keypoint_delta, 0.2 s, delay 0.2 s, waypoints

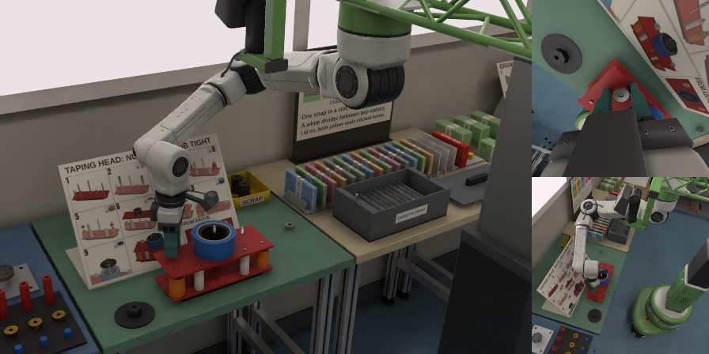R -190 829 1241, 0 100 0, 2 0 100, 36. Base. Camera 931, 2 46 89, 100 -4 0

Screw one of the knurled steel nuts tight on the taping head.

R500500500504500537495500464 B500500500
